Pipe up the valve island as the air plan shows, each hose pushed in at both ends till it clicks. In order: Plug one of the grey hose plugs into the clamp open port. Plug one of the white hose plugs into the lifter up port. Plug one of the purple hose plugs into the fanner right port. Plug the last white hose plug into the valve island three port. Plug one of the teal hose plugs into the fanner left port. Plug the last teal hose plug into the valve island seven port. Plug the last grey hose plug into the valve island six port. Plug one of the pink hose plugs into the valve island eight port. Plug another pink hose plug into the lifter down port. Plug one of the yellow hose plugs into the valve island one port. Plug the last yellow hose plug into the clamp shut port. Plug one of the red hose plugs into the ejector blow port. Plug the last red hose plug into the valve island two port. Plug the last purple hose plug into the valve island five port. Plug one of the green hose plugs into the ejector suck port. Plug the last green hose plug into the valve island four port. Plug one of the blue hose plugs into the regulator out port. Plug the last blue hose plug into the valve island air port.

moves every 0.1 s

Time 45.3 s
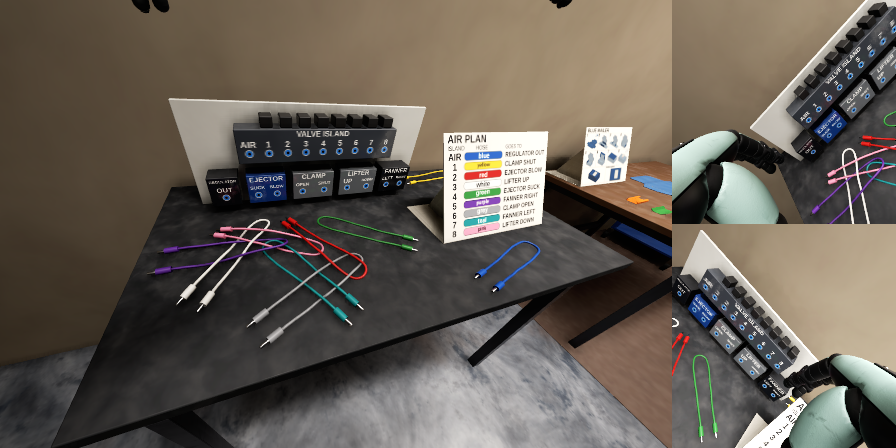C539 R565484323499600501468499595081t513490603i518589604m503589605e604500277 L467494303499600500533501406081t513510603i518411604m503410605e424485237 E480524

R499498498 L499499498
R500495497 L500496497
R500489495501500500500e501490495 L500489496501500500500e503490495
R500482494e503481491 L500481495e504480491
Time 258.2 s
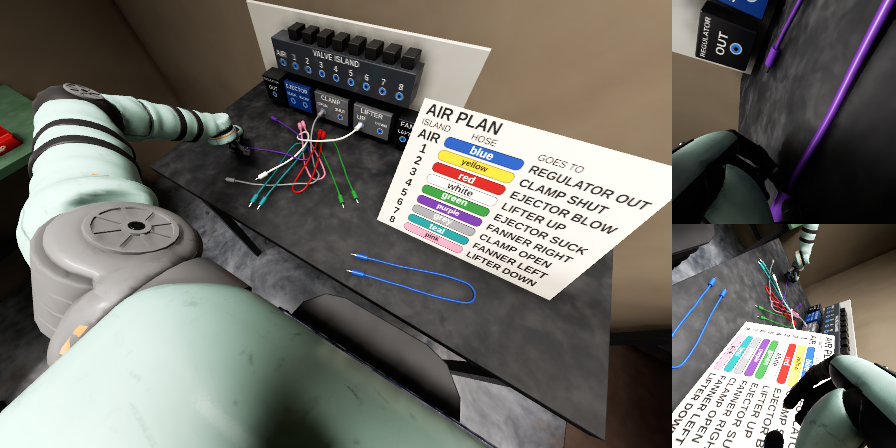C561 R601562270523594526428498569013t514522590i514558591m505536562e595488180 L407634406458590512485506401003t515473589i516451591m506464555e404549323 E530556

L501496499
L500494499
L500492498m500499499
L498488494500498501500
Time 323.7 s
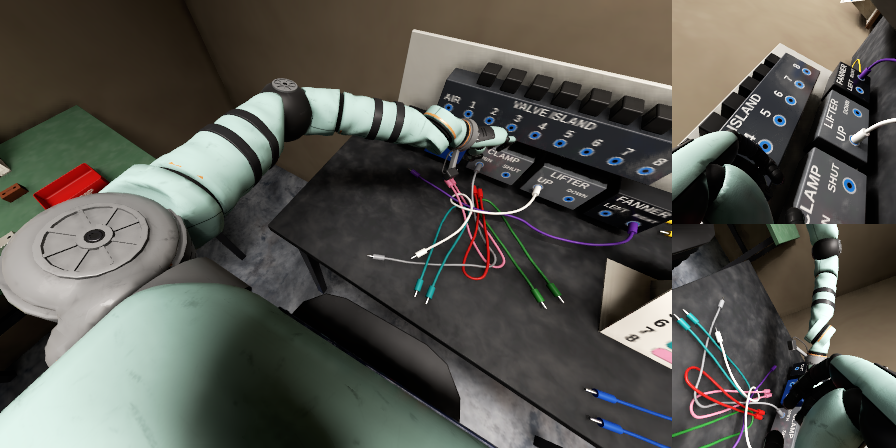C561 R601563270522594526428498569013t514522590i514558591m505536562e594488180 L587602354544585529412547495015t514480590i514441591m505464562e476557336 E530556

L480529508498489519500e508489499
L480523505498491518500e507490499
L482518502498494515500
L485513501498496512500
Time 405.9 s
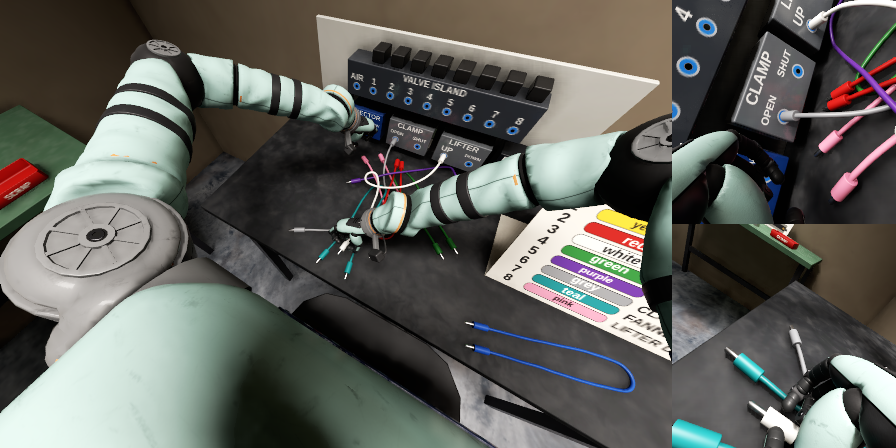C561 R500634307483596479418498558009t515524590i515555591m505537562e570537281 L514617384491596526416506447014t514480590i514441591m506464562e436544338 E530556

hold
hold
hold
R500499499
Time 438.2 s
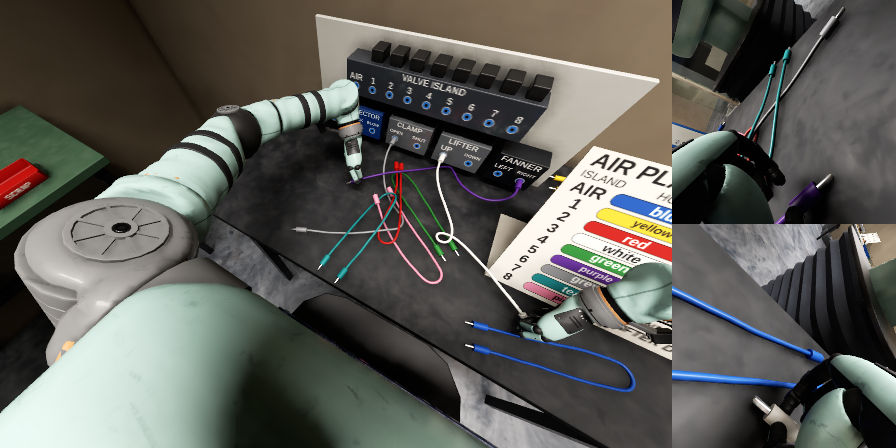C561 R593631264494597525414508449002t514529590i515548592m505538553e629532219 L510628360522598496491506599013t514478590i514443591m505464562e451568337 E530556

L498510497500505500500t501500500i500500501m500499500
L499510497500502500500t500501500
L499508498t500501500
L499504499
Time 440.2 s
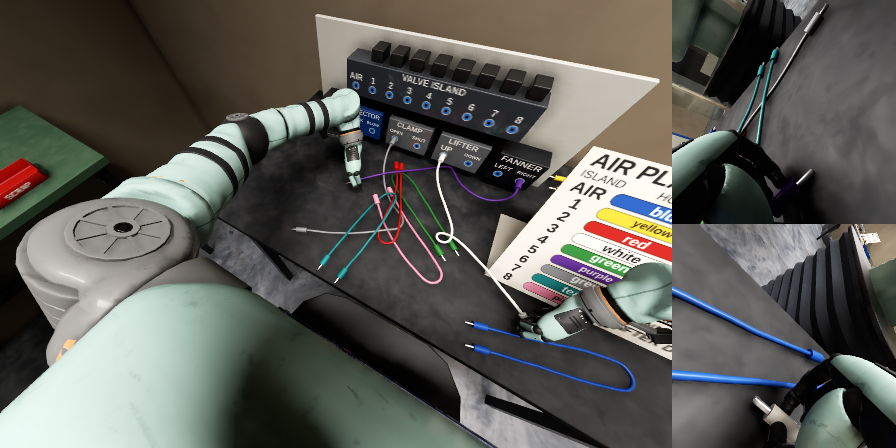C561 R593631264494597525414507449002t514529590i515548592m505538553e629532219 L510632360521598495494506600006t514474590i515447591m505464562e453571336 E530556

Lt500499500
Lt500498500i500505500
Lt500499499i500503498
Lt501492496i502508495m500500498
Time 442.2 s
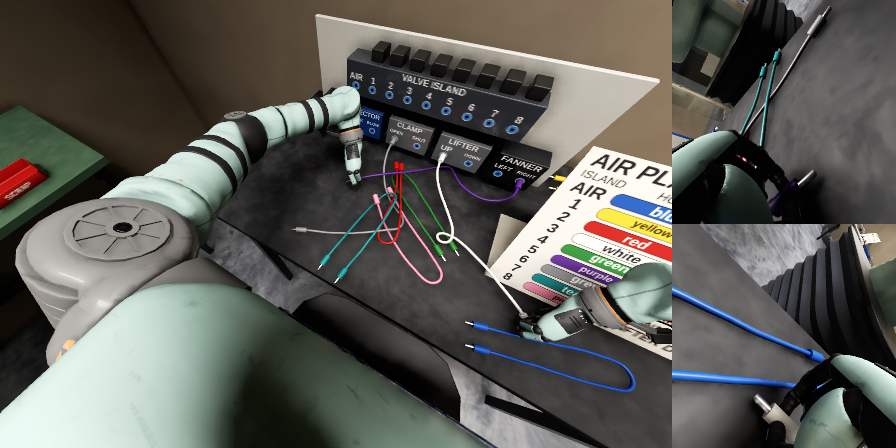C561 R593631264494597525414507449002t516528590i515548592m505538553e629532219 L510630360521598495494506600002t515472590i516452592m505463553e453570336 E530556

L500481497
L501474495500499500500
L502469492500498499500
L503468488500498499500
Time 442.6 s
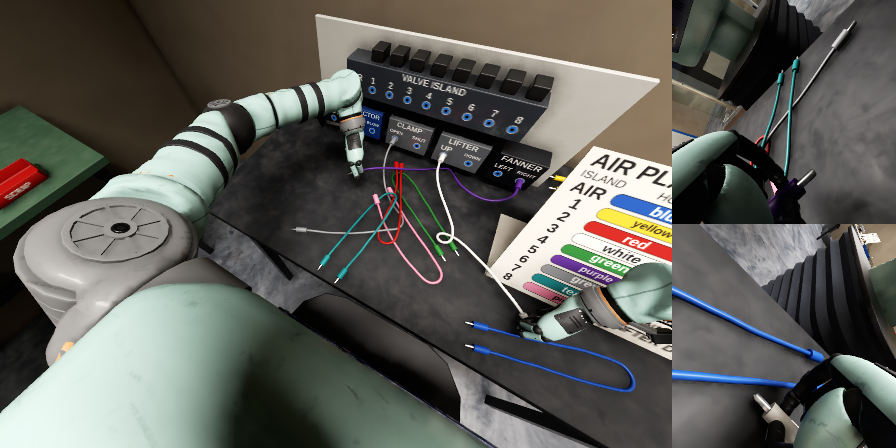C561 R593631264494597525414507449002t516528590i515548592m505538553e629532219 L511619357522597496492505600002t515472590i516452592m505463553e448566337 E530556

L504469484500498500500
L505472480499496500500
L506475477499495501500
L507478475499494501500e491488501
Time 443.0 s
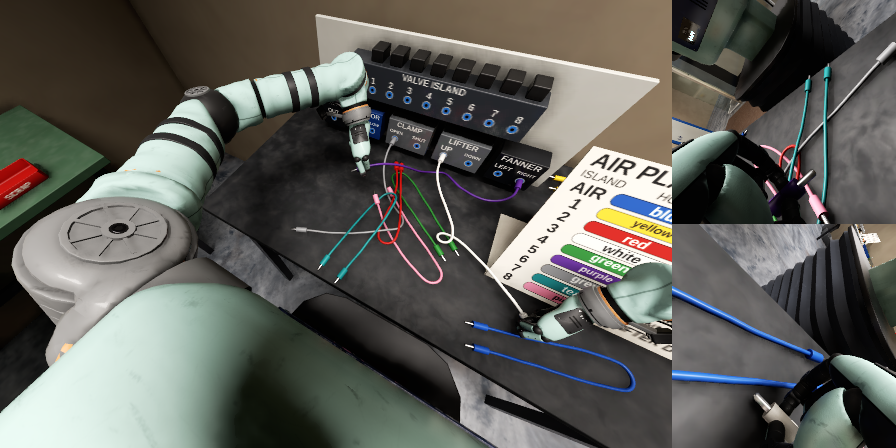C561 R593631264494597525414507449002t516528590i515548592m505538553e629532219 L514607348521598498486505599002t515472590i516452592m505463553e442560338 E530556

L507481472499494501500
L507485470499494501500
L508488469499494501500
Rt501517491 L508492468499493501500
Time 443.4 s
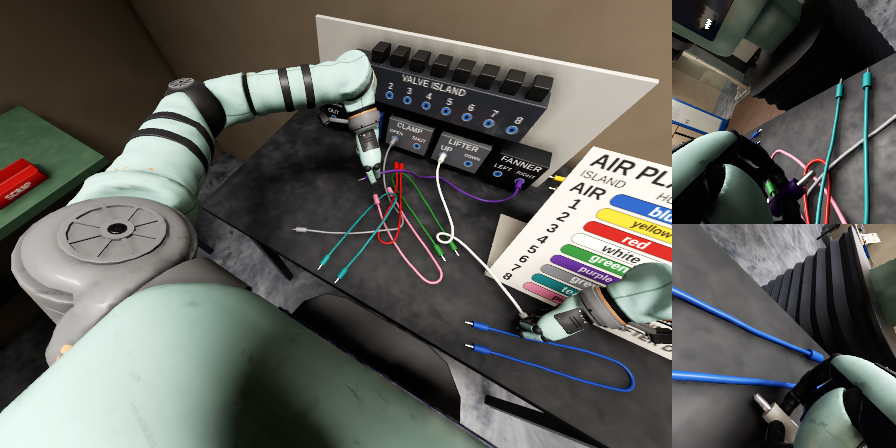C561 R593632264494597525414507449002t516528590i515548592m505538553e629532219 L517602335519598500476505597002t515472590i516452592m505463553e438557338 E530556

L508496467498492501500
L508500467498492501500
L508502467498492501500
L507502466499492501500
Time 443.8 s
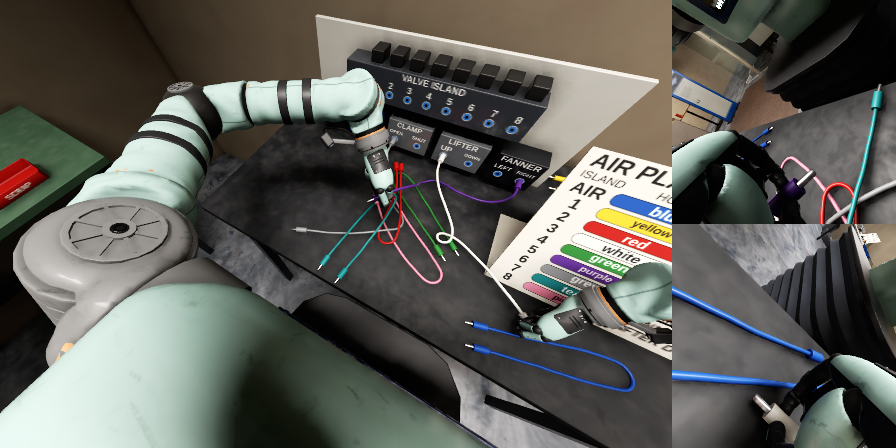C561 R593632264494597525414507449002t515528590i515548592m505538553e629532219 L521602321517599500464506593002t515472590i516452592m505463553e437558338 E530556

L507503467499492502500
L507505467498491502500
L507506467498491501500
L507507468499492501500
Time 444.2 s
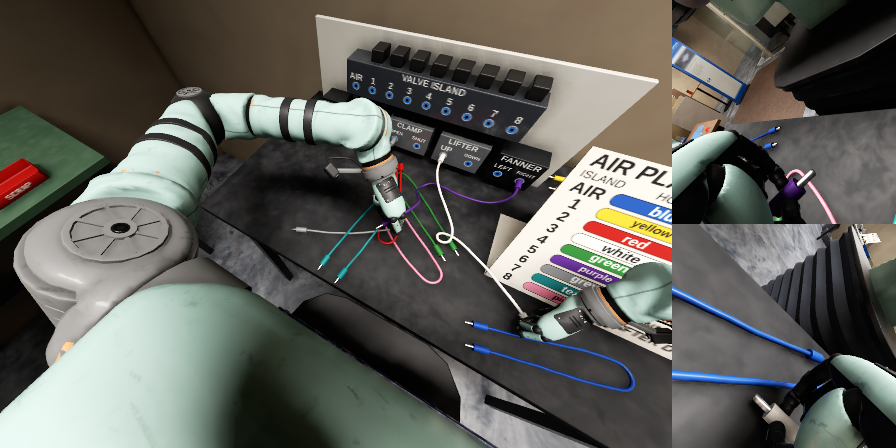C561 R593632264494597525414507449002t515528590i515548592m505538553e629532220 L525605306513599500451506587002t515472590i516452592m505463553e438560338 E530556

L506508469499491502500
L506511470498491502500
L506514471498491502500
L505518474498491503500
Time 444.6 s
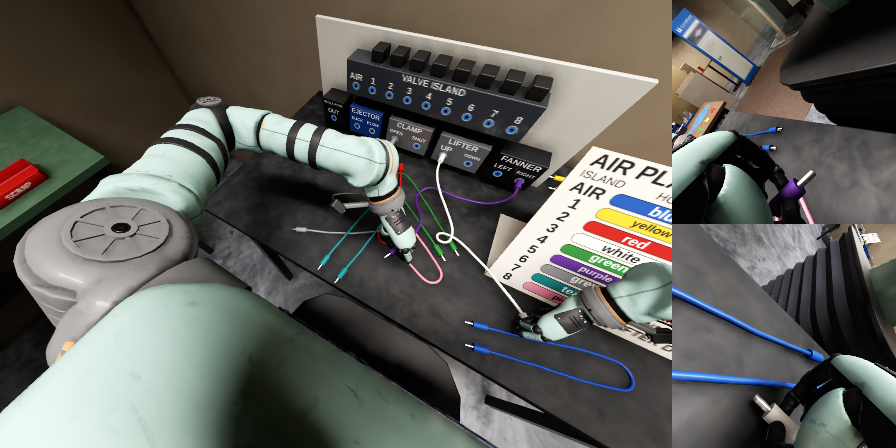C561 R593632264494597525414507449002t515528590i515548592m505538553e629532220 L528611293509600500439506579002t515472590i516452592m505463553e443564337 E530556

L504522478497492503500
L504525482497492502500
L503527485498493502500
L501526488499495501500
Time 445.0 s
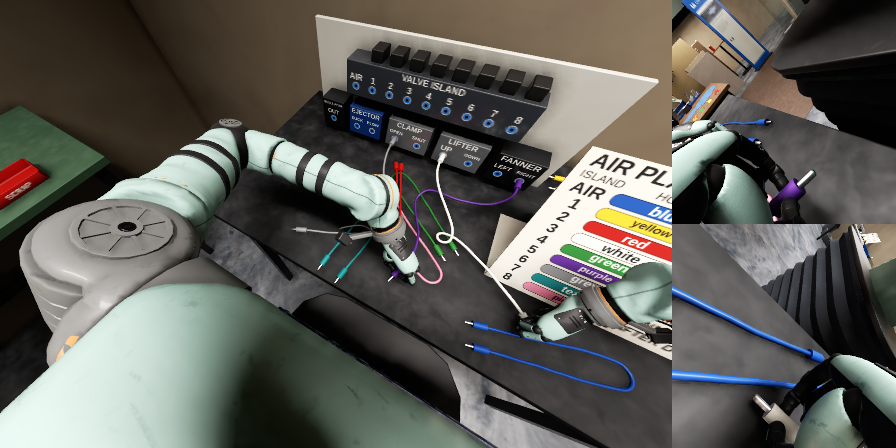C561 R593632264494597525414507449002t515528590i515548592m505538553e629532220 L529624286505600496430506571002t515472590i516452591m505463553e447573335 E530556

L500523492500497500500
L499518496500499500500
L499512497
L499506499
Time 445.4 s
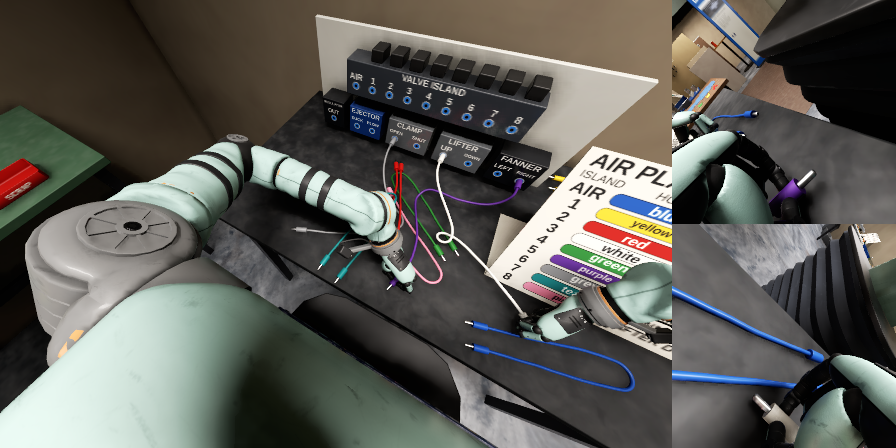C561 R593632264494597525414507449002t515528590i515548592m505538553e629532220 L530631284505600496429506570002t515472590i516452591m505463553e447579332 E530556

hold
hold
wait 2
Lt503485493i503514490m500499500
L499499499
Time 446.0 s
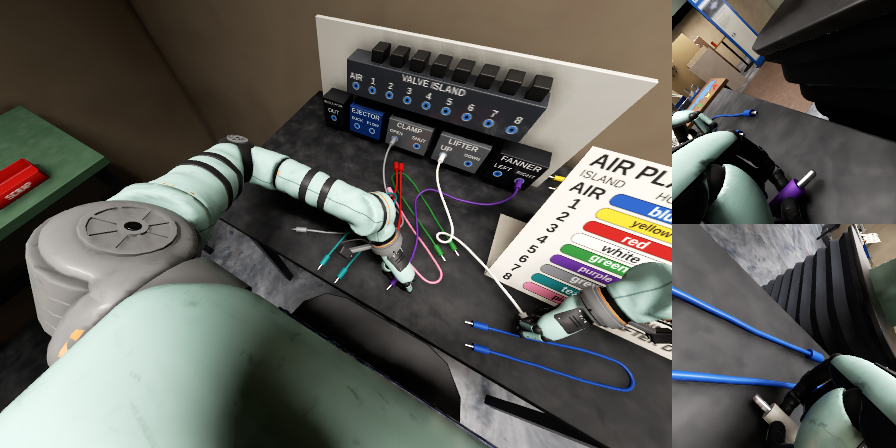C561 R593632264494597525414507449002t515528590i515548592m505538553e629532220 L530631284505600496429506570002t515472590i515452591m505462553e447580332 E530556

hold
hold
hold
L499499499
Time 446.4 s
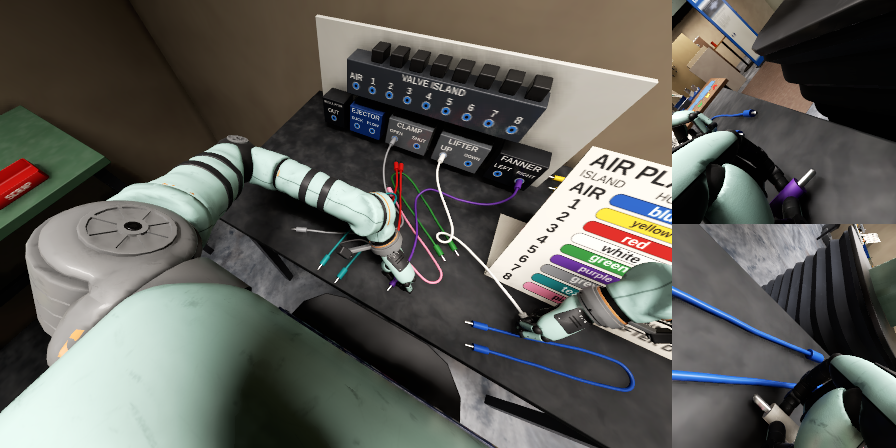C561 R593632264494597525414507449002t515528590i515548592m505538553e629532220 L530632284505600496429506570002t516472590i515452591m505462553e447580332 E530556

L499500499
L499501500
L499501500
L499500499
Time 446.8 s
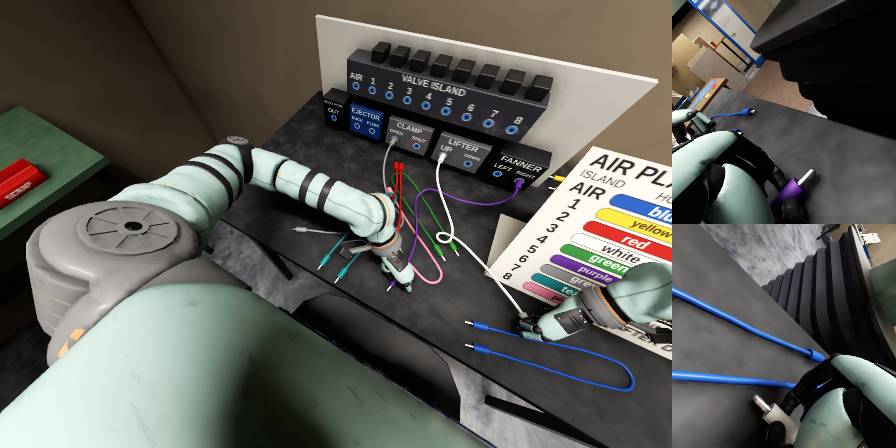C561 R593632264494597525414507449002t515528590i515548592m505538553e629532220 L530632284505600496429506570002t516472590i515452591m505462553e447580332 E530556

Rt501517490
hold
hold
Lt501486493
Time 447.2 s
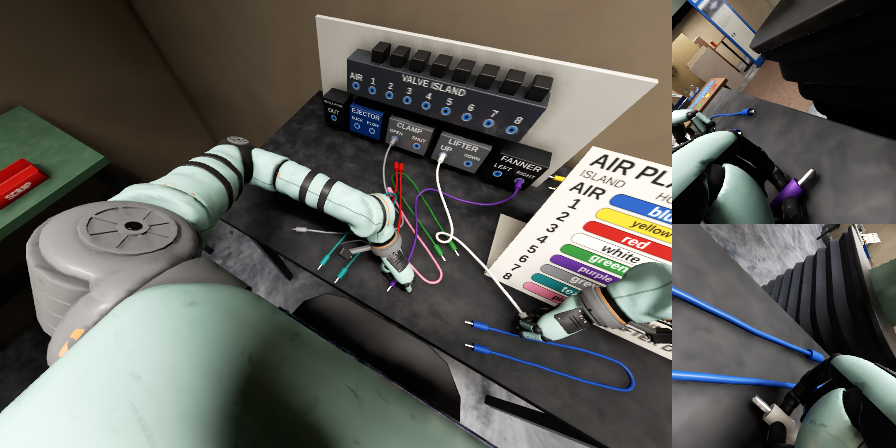C561 R593632264494597525414507449002t515528590i515548592m505538553e629532220 L530633284505600496429506570002t516472590i515452591m505462553e447580332 E530556

Lt501493497i502507496
Lt500501500i500501500
Li500499500
Lt500501500i499498500
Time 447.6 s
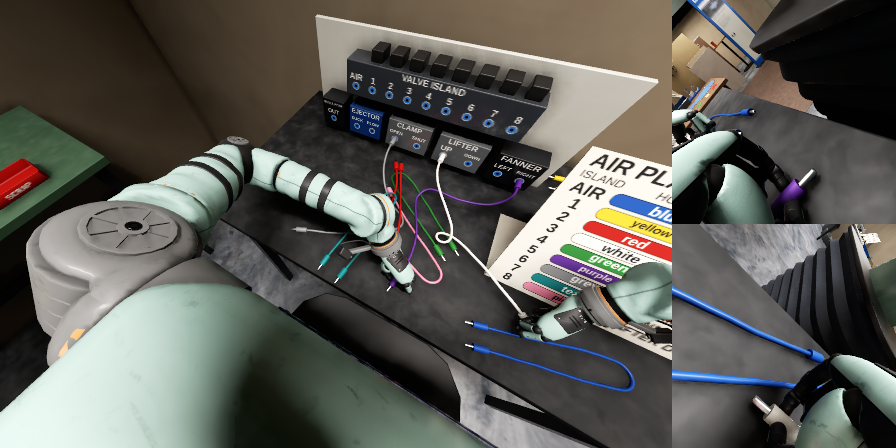C561 R593632264494597525414507449002t514528590i515548592m505538553e629532220 L530632284505600496429506570005t516474591i515451592m505462553e447580332 E530556

Lt500501499i499498499
Lt500503500i500497499
Lt499506500i499493499m500501504
Lt499504500i499494500m500502506
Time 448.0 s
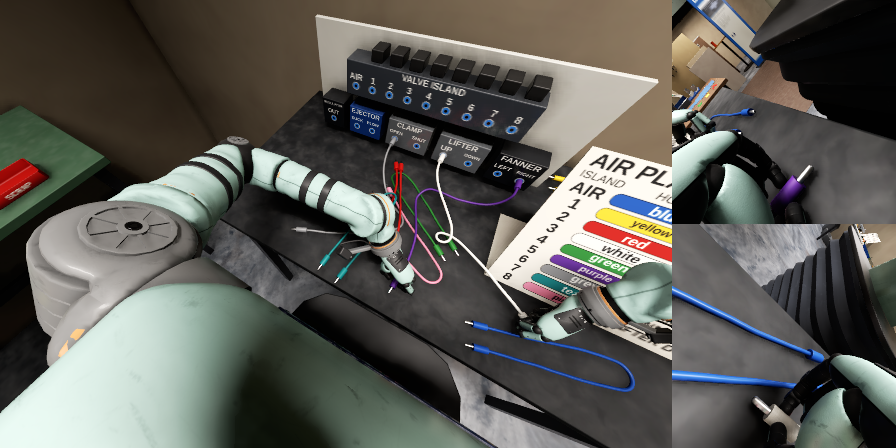C561 R593632264494597525414507449002t514528590i515548592m505538553e629532220 L530632284505600496429506570011t515478590i515445591m505463555e447580332 E530556

Lt499501500m500501506
Lm500500505
Lm500500504
hold
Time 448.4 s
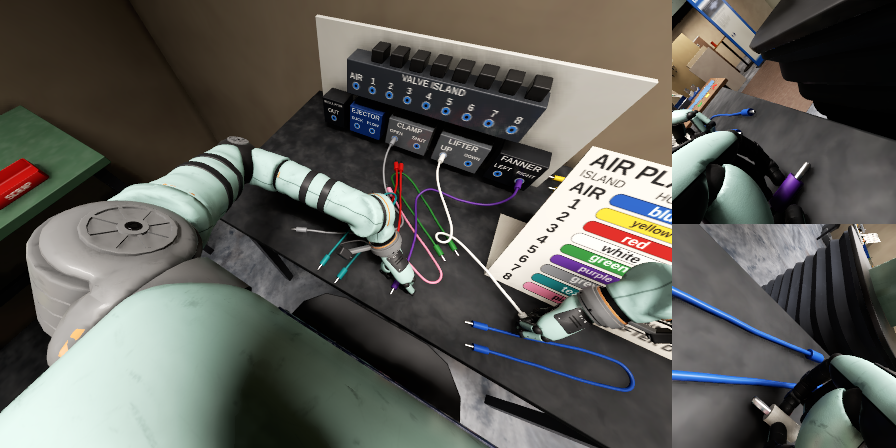C561 R593632264494597525414507449002t514528590i515548592m505538553e629532220 L530632284505600496429506570012t515478590i514443591m505464562e447580332 E530556

hold
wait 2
L499491499
L498482501502500499500t500497499i501502499
L496478508504499497500t500499500i500501500
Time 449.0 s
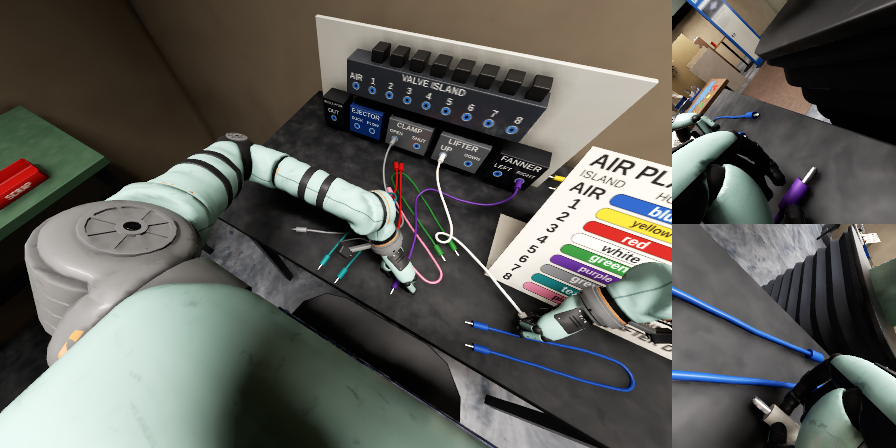C561 R593632264494597525414507449002t514528590i515548592m505538553e629532220 L529629284506600498429506570011t515477590i514443591m505464562e447578333 E530556

L494478516504498496500t500498500i500502500
L492483524503498496500t500496499i500504499m500500498
L491489529503498497500t500501500i500500501m500499500
L490492531503498497500i500499501m500500501
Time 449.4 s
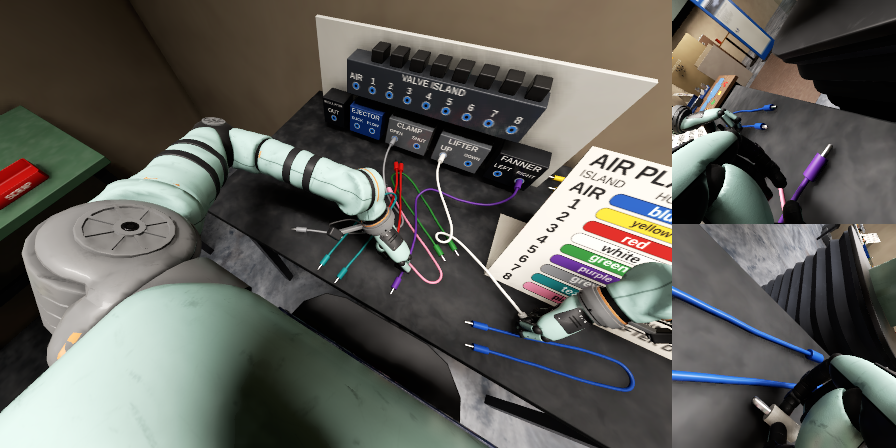C561 R593632264494597525414507449002t514528590i515548592m505538553e629532220 L527622295511599503427506568007t515475590i515446591m505464561e439571335 E530556

L490494532503499497500
L490495531503499498500
L489496531503498498500
L489498532503498497500
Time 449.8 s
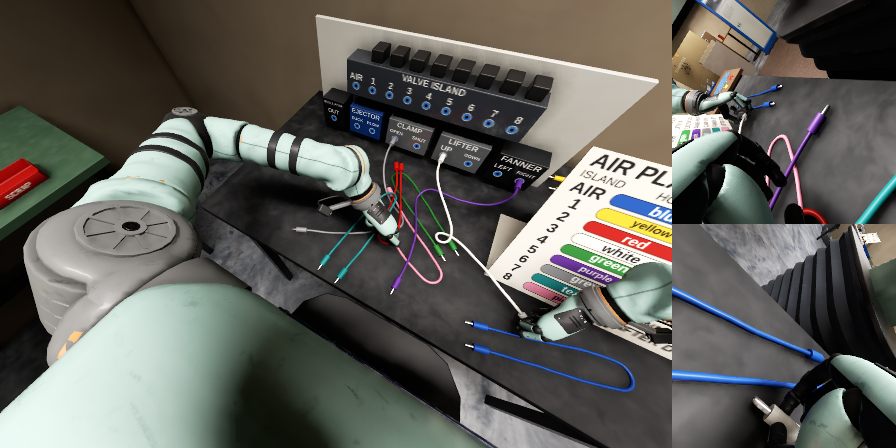C561 R593632264494597525414507449002t514528590i515548592m505538553e629532220 L522620309515599508426506567010t515477590i515444592m505464563e430566334 E530556

L490500532503499497500
L490503531503499498500
L491506530504499498500
L492507527504499497500
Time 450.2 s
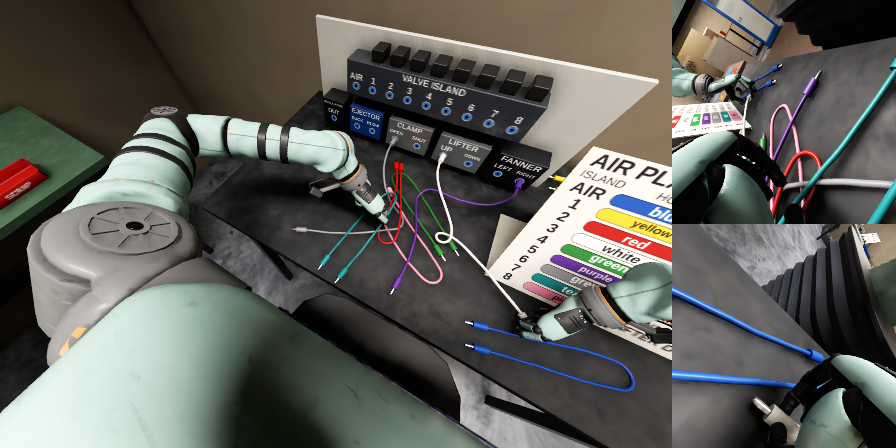C561 R593632264494597525414507449002t514528590i515548592m505538553e629532220 L518621324519597513425506566010t515477590i515444592m505464563e424565332 E530556

L493507522503499498500
L494506516502499498500
L495505511
L497502506
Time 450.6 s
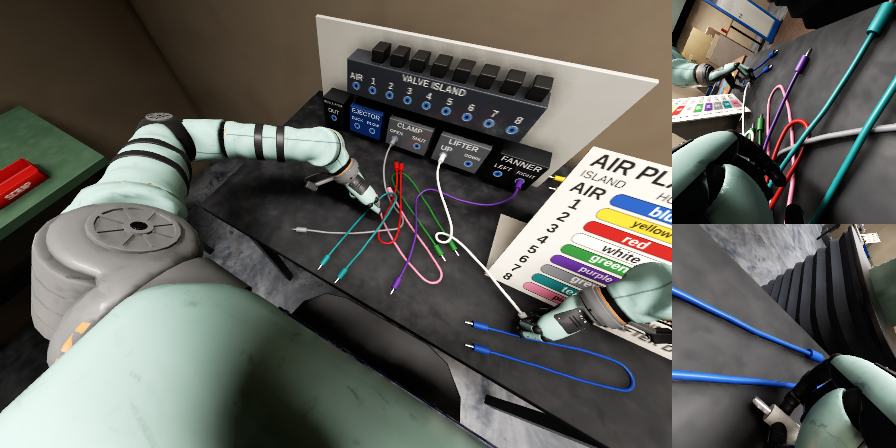C561 R593632264494597525414508449002t514528590i515548592m505538553e629532219 L516625332522596515425507566010t515477590i515444592m505464563e421566331 E530556

L499500501501499500500
hold
L500498499
hold
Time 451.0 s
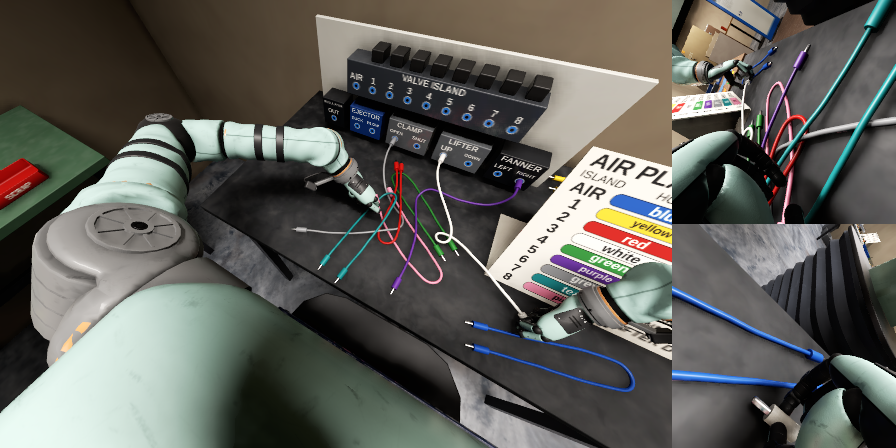C561 R593632264494597525414508449002t514528590i515548592m505538553e629532220 L516625333522596516424506565010t515477590i515444592m505464563e421566331 E530556

hold
L500506499t500499500i500502499
L500512499500499500500t500497499i501504498m500500498
L499514498500498500500t500499500i500501499m500499500
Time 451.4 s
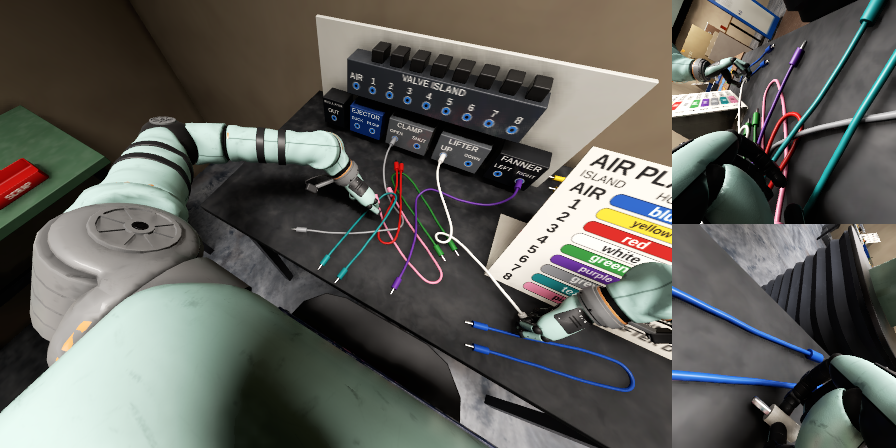C561 R593632264494597525414508449002t514528590i515548592m505538553e629532220 L516628333522596516424506564009t515476590i515446591m505464562e422568330 E530556

L499513499500497500500t500500501i500499501
L499507499m500500501
hold
hold
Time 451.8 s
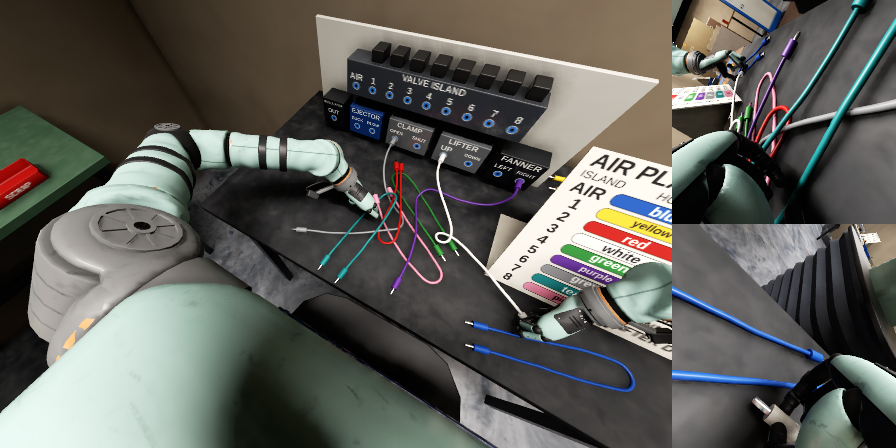C561 R593632264494597525414508449002t514528590i515548592m505538553e629532220 L516632333521596517422506562009t515476591i515445592m505464562e422570330 E530556

L500499499
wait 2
L499500499
hold
L500500499
